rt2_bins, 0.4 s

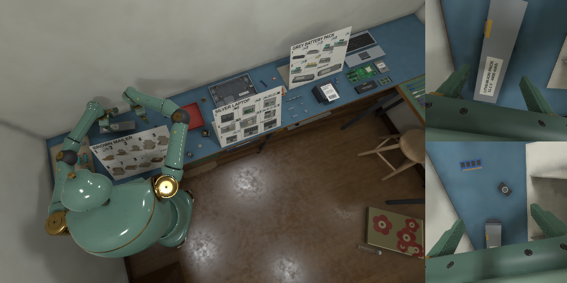R 554 -208 192, 0 0 -100, -100 0 0, 110. L 614 23 91, -1 0 -100, -98 21 1, 84. Base. Camera -104 -420 1354, 29 -8 -95, -35 -94 -2

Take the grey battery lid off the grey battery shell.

0 128 128 128 128 128 128 0 130 125 107 129 128 125 54 128 128 128
